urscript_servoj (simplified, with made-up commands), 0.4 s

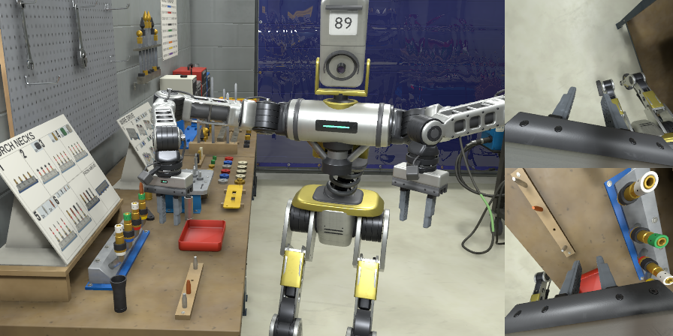R joints 110 65 -114 96 -82 84 28, 448 -363 135, 0 0 -100, 1 -100 0, 29. L joints 127 54 -121 119 -72 80 30, 375 223 182, 0 0 -100, -46 -89 0, 47. Torso joints 377. Base. Camera 1493 156 618, -92 -27 -29, -28 96 1
right: servoj([1.9246, 1.1298, -1.9887, 1.6751, -1.4357, 1.4619, 0.4941])
right: rq_move(189)
left: servoj([2.2105, 0.9479, -2.1154, 2.0826, -1.2572, 1.3978, 0.5258])
left: rq_move(145)
set_torso([0.377])
set_base([0.000, 0.000, 0.0000])

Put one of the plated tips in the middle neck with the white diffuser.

right: servoj([1.8238, 0.9732, -2.0339, 1.7070, -1.4582, 1.2970, 0.6468])
left: servoj([2.2118, 0.9474, -2.1146, 2.0826, -1.2559, 1.3989, 0.5264])
set_base([0.000, 0.000, 0.0002])
